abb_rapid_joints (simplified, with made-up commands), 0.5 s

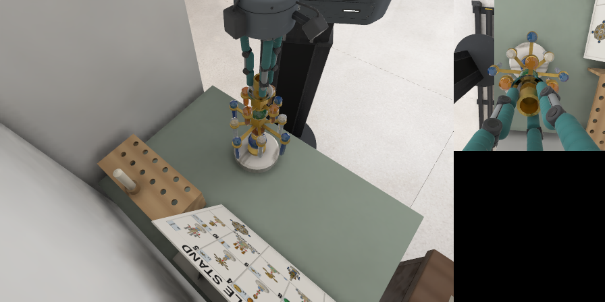R joints -29 66 7 133 -12 47 22, 395 -73 307, 0 0 -100, 95 31 0, 31. Torso joints 879. Base. Camera 792 -32 706, -48 -17 -86, -21 97 -7
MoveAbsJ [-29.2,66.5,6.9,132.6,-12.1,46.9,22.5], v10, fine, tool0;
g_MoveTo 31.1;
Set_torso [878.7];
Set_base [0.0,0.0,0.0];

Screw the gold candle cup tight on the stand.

MoveAbsJ [-30.8,68.4,7.9,131.9,-12.1,46.6,40.2], v20, fine, tool0;
g_MoveTo 29.1;
